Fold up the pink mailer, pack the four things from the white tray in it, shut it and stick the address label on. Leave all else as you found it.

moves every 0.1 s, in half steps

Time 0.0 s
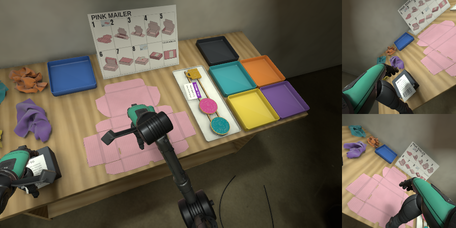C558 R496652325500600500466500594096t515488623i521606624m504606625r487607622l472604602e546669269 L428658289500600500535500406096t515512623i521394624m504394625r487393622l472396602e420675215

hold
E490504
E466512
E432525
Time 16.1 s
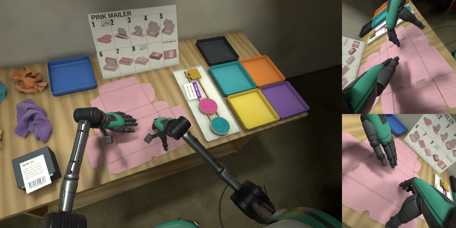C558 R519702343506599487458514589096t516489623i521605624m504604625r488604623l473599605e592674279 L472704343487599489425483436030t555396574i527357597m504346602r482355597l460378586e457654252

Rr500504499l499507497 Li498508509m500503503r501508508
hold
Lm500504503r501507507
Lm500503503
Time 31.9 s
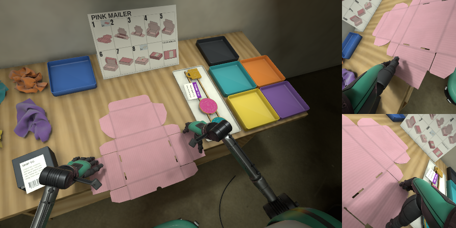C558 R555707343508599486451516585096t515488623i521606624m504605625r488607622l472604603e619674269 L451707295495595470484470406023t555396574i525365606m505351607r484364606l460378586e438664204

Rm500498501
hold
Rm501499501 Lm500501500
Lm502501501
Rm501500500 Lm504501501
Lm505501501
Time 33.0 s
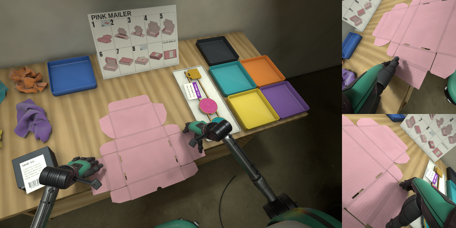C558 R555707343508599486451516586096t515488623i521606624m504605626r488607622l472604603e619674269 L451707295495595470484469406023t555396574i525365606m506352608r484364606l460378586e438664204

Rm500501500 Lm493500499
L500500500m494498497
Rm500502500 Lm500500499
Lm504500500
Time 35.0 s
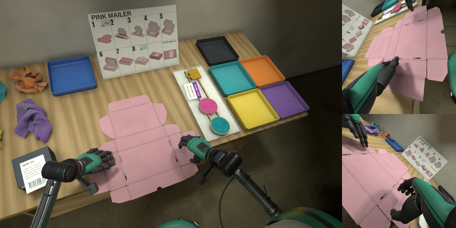C558 R546700323486598515438480576054t516517624i521586625m504588625r488587622l473588609e631674244 L460706302495598482450482415023t555396574i525365606m504352607r484364606l460378586e439664209

R477498436526486522500t499491500i500499500m500498500 L525510520511530493500
R478498439526486522500 L525510520512530492500
R479500441526486522500t500493500i500502500 L525510520510530491500
R486506446523486524500 L525510520509530493500
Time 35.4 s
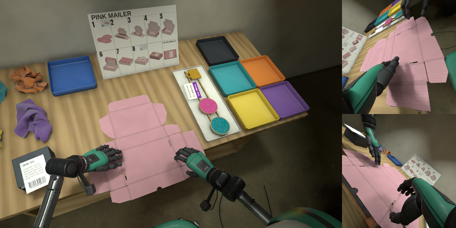C558 R541699311469590530436457564061t515509624i521585625m504586625r488586622l473588609e637668228 L465708306497600491432491427023t555396574i525365606m504352607r484364606l460378586e441665213

R492510452521484525500 L525510520511530493500
R495514456521484525500 L524510522511530493500
R495516456520486527500 L524510522509530493500
R493514455522486527500 L524510522509530493500
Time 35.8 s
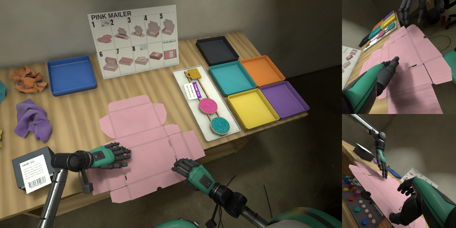C558 R539701302450578539440437549062t515508624i521585625m504586625r488586622l473588609e643661222 L470710311501600498417499444023t555396574i525365606m504352607r484364606l460378586e443666218

R492518459522486527500 L521512518509528493500
R486540475522490527500 L513516511507518494500
R478558501518496526500 L505520504
R463546537511498517500 L502524501
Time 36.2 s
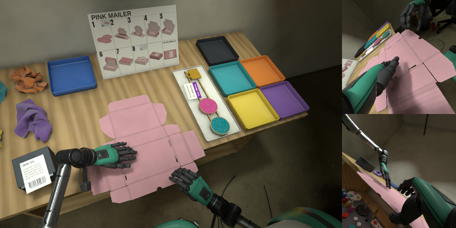C558 R536708297435560546450420534062t515508624i521585625m504586625r488586622l473588609e642663224 L473713313505600502411505456023t555396574i525365606m504352607r484364606l460378586e446667222

R453520564 L500524500
R466502551 L500516500
R488500521
R499498502 Li500501501m500501502r500500501
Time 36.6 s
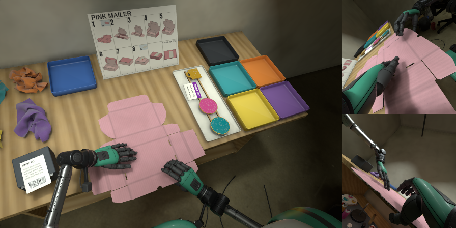C558 R529710306433558546453418533063t515507624i521585625m504586625r488586622l473588609e636670232 L473716314505600502411506455024t555396574i525364605m504351606r484364605l460378586e446668222

Li500501500m501502503r500501502
Li500500499m501503503
Rt500501500 Lm502504503r500502502
R501488498498504499500 Li501500500m502502501
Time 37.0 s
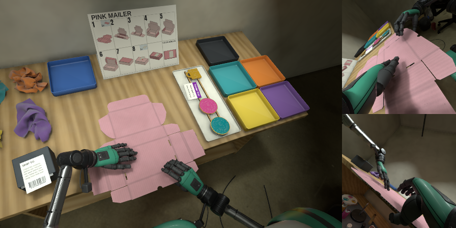C558 R529710306433558546452418533063t515507624i521585625m504586625r488586622l473588609e636670232 L473716314505600503411506455023t555396574i525364605m504352607r484364607l460378586e446668222

R500468494495510496500 L499504497i500501501r499501500
R498456495493516491500t500501501 Lm501503501r499498497
R495458502488518485500t500502501 Li499503503m501503502r499497496
R493466512486518480500 Li499505505m501503503r499498497
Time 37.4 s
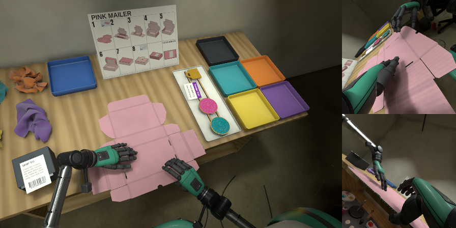C558 R529703305441564549451423541064t515506625i521585625m504586625r488586622l473588609e633670222 L473716314506600503411507455024t555396574i525363604m504352606r483362604l460378586e446668222

R491474518482516479500 Li500505505m500504505r500501501
R489480519480514480500t500504500 Li501505505m500505506
R488484521478514479500t500505500 Li502506506m500505506r501502503
R487486523478512479500t501507500 Li503508507m501505505
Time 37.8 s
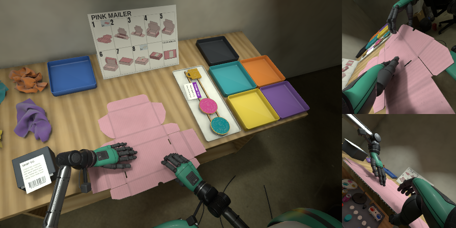C558 R528700309456578545446438556067t513504624i521585625m504586625r488586622l473588609e623673215 L473715314507600504411508455024t555396574i524363604m504352608r483363605l460378586e446668222

R485486524478512479500e442528513 Li504509507m502504504
R484488526477512481500t502509500e450530533 Li506504503m503503502
R483490528477514481500t503510501e453532547 Li508498498m504501500
R484494531477514481500t503511501e456530561 Li509495495m504497496
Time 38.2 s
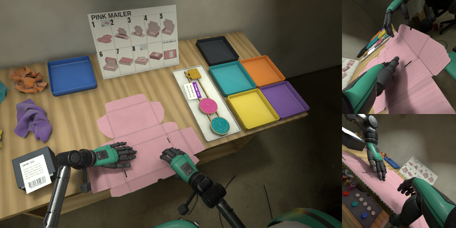C558 R527699313472590534444456570067t513504624i521586625m504586625r488586622l473588609e613679220 L473715314508600504412509454022t555396574i524364606m504354609r484364606l460378586e446668222

R484496532477512481500t504512501e459526570 Li510496495m504497495
R484498531476512483500e463522578 Li509497495m504498497
R485502529475512482500t504510500e463518582 Lm504501501
R487506529475514482500t504510500e464512587 Li506499498m501503505
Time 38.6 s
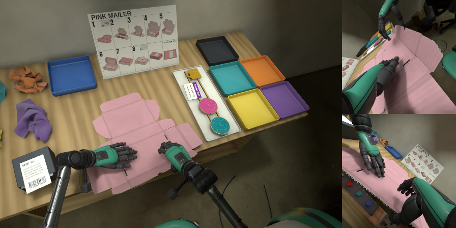C558 R526699318486597520445475580062t514508624i521585625m504586625r488586622l473588609e606683234 L473716314507600503412508454027t555396574i529358599m506349603r483364606l460378586e446668222

R486506531474514484500e466506588 Li505499498m499505506r501501500
R488506526479510488500e474502571 Li505499498m498505506r502500499
Lm499507508r503500499
R493500506497502497500t504506501 Li504498497m502508508r503500500
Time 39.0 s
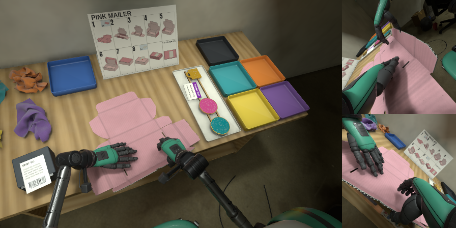C558 R525701321495600507449491586059t515511624i521585625m504586625r488586622l473588609e601684247 L473716314507600504412507454027t555396574i534359600m501350606r484364605l460378586e446668221

Rt503504501 Li504498497m505510509r502501501
Li504498497m509504504r499501501
R497500503t503503500 Lm512502501r498500501
R499502497t502503500 L501510496496502505500m512500499
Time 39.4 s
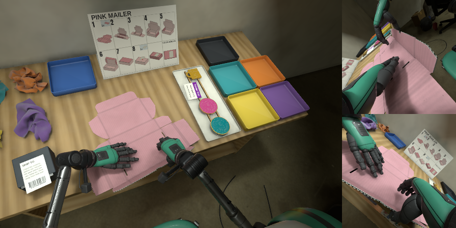C558 R524700322496600507450491586060t516511625i521585625m504586625r488586622l473588609e600684247 L473716314506600504411508454028t555396574i539357597m502350606r485364606l460378586e446668221

R504504489t502503500e519496501 Lm513499497r498500501
R509506482t502502500 Lm509502500r497501501
R512506479 L501506496m503505504r497503502
R510508478t501501500 L501502498m493510509r499502501
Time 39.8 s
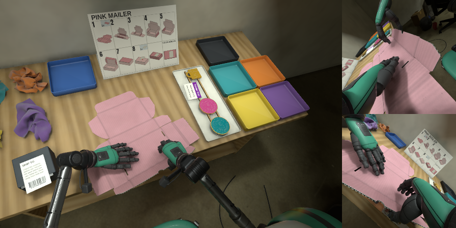C558 R526701318496600507450491586060t517511625i521585625m504586625r488586622l473588609e604684245 L473716314506600504411507454028t555396574i539357597m512349603r482363605l460378586e446668221

R511508476t500500499 L499496497m488510510r500502501
R509504482t499500499 L499488497m488507508r503503502
Rt498498500 L498480499m488506506r503501501
Rt498497500 L500480500m492503503r502499500
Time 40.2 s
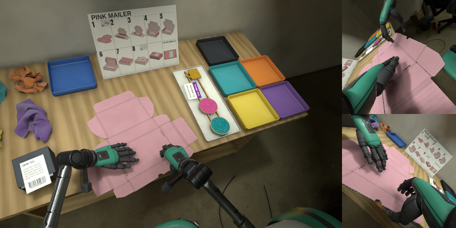C558 R528702315496600508450491586060t517511624i521585625m504586625r488586622l473588609e607683242 L473714313505600503411505455024t555396574i539357597m498357612r484366607l460378586e446667221

Lm501496497r500498499
Lm507494495r500499499
Lm507495495
Lm505498497
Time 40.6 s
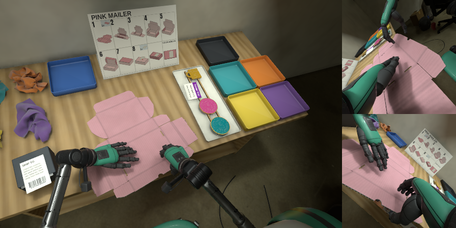C558 R528702315496600507450492586062t515508624i521585625m504586625r488586622l473588609e607683242 L473713313504600502411505455026t555396574i539357597m502353609r484364606l460378586e445667222

R500500496507496505500 L506498502500498500500
R500502487517490513500 L516498508500494500500
R501502481524486517500 L526500512500490500500
R501500479527486520500 L530498511500490500500
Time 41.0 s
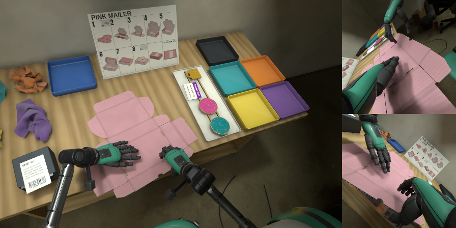C558 R527703313488598516446480582062t515508624i521585625m504586625r488586622l473588609e613682238 L476712315504600502413505452026t555396574i539357597m504352607r484364606l460378586e447668222

R501500481527486520500 L527498512500490500500
R501502481527484520500 L526498512500490500500
R501502481527484520500 L526500512500490500500
R501502481527484520500 L527498512500490500500
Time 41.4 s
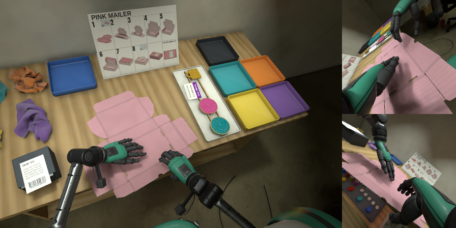C558 R527702310472591532442457570062t515508624i521586625m504586625r488586622l473588609e624677230 L481712317504600502416505445026t555396574i539357597m504352607r484364606l460378586e449669223

R502506484526486522500 L527498512500490500500
R503510486525488524500 L527498512502490501500
R503512486524490526500 L522504510502492501500
R503512486524490526500 L511512506
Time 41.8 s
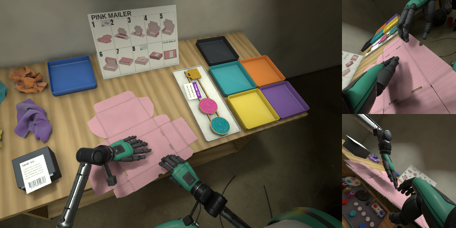C558 R527704307455577544445437555062t515508624i521586625m504586625r488586622l473588609e628673222 L487712320504600503420505440026t555396574i539357597m504352607r484364606l460378586e451670224

R503514486524488526500 L504518501500498500500
R503514486523488524500 L500520500
R494510504520492520500 L500522500
R476504536512494513500 L501520498
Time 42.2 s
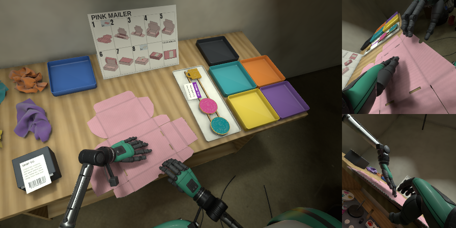C558 R526706306440561551454421540062t515508624i521585625m504586625r488586622l473588609e625673217 L487716320504600503421505439027t555396574i539357597m504352606r484364606l460378586e452671224

R472498547505496508500 L501518498m500500501
R482498532 Lm500502504r500501502
R497500509500500500500 Lm500505506r501503503
Lm500509509r501506506
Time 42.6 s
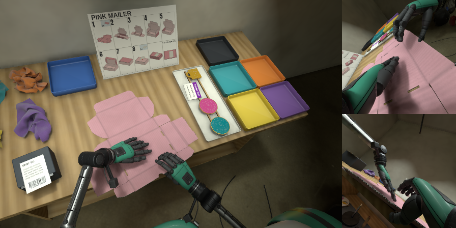C558 R522705312437557552456418537062t515508624i521585625m504586625r488586622l473588609e622676223 L487717320505600505421507439028t555396574i539357597m504349605r484361604l460378586e453671223

L499510497m500505505r501509507
R500500500 Lm500503502
R497498501 Lm501500499r501505504
R497488503497504497500 Lm501499498
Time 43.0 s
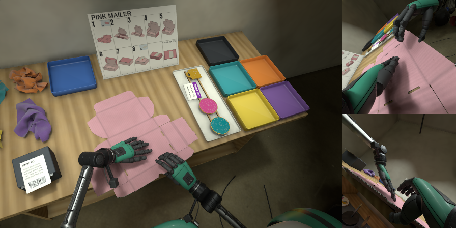C558 R522705312437558552456418537062t515508624i521585625m504586625r488586622l473588609e622676223 L488717321506600506421508439028t555396574i539357597m504350605r484363606l460378586e453671223

R496474505495508496500 Lm501501500r500505503
R495468509494508493500 Lm501504503r500505503
R493470512494508493500 Lm500507507r500506504
R491472518493508491500 Lm500510510r501508507
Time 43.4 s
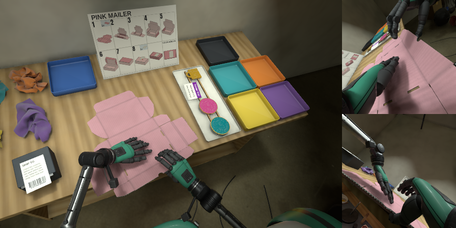C558 R522700313442562553455422542064t516506624i521586625m504586625r488586622l473588609e622676223 L487717321505600505421507439028t555396574i539357597m505349604r484362604l460378586e453671223

R489474519491508490500 Lm500508509r501509508
R485476524488508487500t499504500 Lm500509509r501507507
R481482527485508484500 Lm500511510r501507507
R481486529483506483500t498507501e497512565 Lr501507506
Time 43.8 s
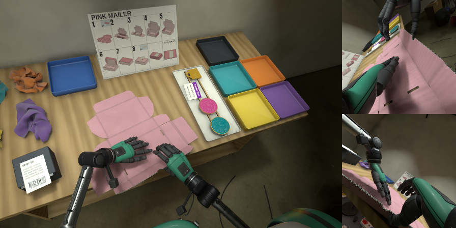C558 R519696317451571550451430552068t516503624i521586625m504586625r488586622l473588609e621678229 L488717321506600506421508439027t555396574i539357597m503351607r483364607l460378586e453671223

R480490531481506482500t498509501 Lm501510508r502507505
R479494533481506482500t498511501 Lm503508507r503501501
R479496535481506482500t498514500 Lm505507505r505499498
R479500535481506482500t498515500 Lm506507505r506497496
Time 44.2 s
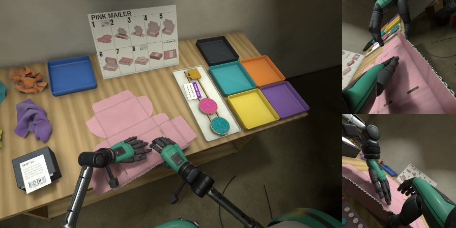C558 R516695322463583541445445563069t516502624i521586625m504586625r488586622l473588609e618680242 L487717321506600506422508439027t555396574i539357597m503351607r483363606l460378586e453672223

R479502535481508482500t498516500 Lm507507506r506495494
R479508535482508485500t498515500 Lm508509508r504499498
R480508531484506486500t498514500 Lm509510509r499502502
R488506521489502490500t499513500 Lr496504504
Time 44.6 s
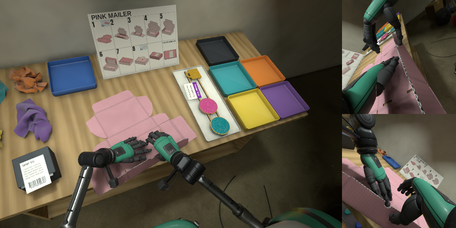C558 R513697328475592531443460572063t514507624i521585625m504586625r488586622l473588609e609682252 L487717321506600505422508438028t555396574i539357597m504350605r488361602l460378586e453671223

Lm509510509r495503504
R499500504500500500500 Lm508510509r493506506
R499500504t500511499 Lm507510509r492507507
R499500504 Lm505510509r492509507
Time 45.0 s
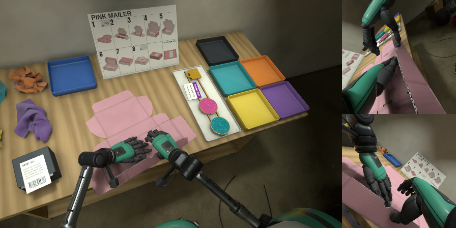C558 R512697329477593529442463573061t514510625i521586625m504586625r488586622l473588609e607682254 L487717321506600506422508438027t555396574i539357597m506351607r483363606l460378586e453671223

R504498501 L498510495m503510509r494510507
R510496495 L497510497m501510508r497505503
R518496485t500507500 L495508496m499509507r501502501
R522502476t500505500 L495506496m499507506r505500499
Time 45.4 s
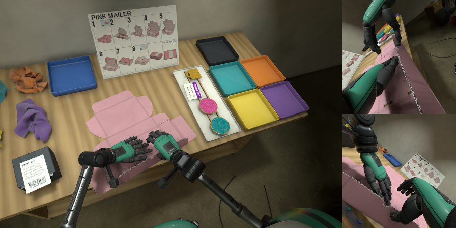C558 R514697327477593529443463573057t515514624i521586625m504586625r488586622l473588609e610682252 L488716321506600506421508439026t555396574i539357597m505353608r480365607l460378586e453671223

R520510473t500503500 L495504496m498506505r509499498
R518514475t500501500 L497502497m498506504r511499498
R512512485t499499500 Lm499505504r509499499
R504506495t499497500 Lr500499500
